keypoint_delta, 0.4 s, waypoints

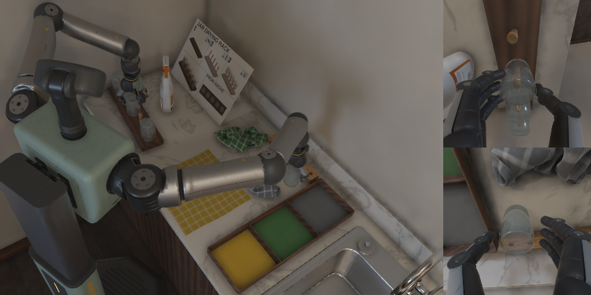R 388 1338 1025, 15 98 11, -56 -1 83, 81, tips 0 -50 145, 23 48 146, 0 48 146, -23 48 146. L -282 1300 1339, -7 98 16, -92 -1 -38, 54, tips 0 37 145, 23 -28 147, 0 -34 146, -23 -24 147. Base. Camera 2320, 6 76 64, 100 -8 0

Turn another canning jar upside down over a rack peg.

R499502500t500500500i500500500m500500500r500500501 L500504500515501507487501495t500487498i500507499m500507499r500506499 B500500500
